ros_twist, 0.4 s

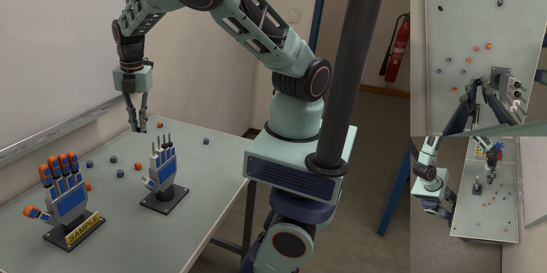R 470 109 212, 3 -4 -100, -93 -37 -1, 13. Base. Camera -124 759 644, 42 -77 -48, -87 -49 1

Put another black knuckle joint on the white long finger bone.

twist: {linear: {x: -0.184, y: 0.089, z: 0.152}, angular: {x: 0.00, y: -0.02, z: -0.62}}
gripper: {position: 0.000}
cmd_vel: {linear: {x: 0.000, y: 0.000}, angular: {z: 0.000}}
